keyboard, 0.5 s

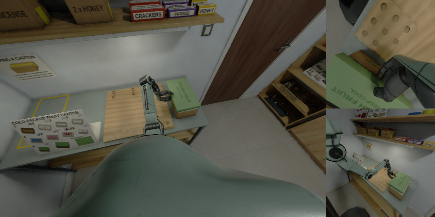R 61 704 580, 91 31 26, -31 95 -7, 30, tips 20 31 148, 30 80 150, 8 80 150, -13 52 67. Base. Head -12 57. Camera 869, 0 84 54, 100 0 0

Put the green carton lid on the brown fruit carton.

> d9 f11 w9 e1 x15
